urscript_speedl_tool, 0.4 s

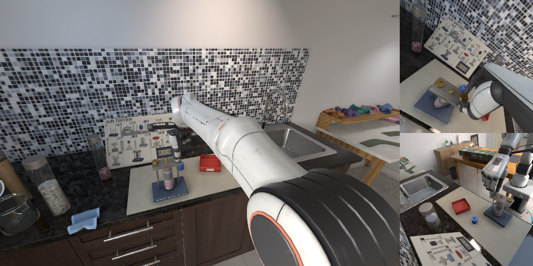R -104 424 602, 0 100 -1, -31 0 95, 11, tips 22 43 176, 22 89 177, 9 62 99, -14 57 89, -30 56 80. Camera 618, 0 46 89, 100 0 0

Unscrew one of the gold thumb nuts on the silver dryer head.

speedl(in_tool([0.000, 0.000, 0.000, 0.00, 0.00, 0.00]), a=5)
rq_move(227)
set_thumb([-0.001, -0.031, 0.006])
set_index([-0.003, 0.028, 0.006])
set_middle([-0.001, 0.001, 0.007])
set_ring([0.000, -0.001, 0.008])
set_little([-0.001, 0.000, 0.006])
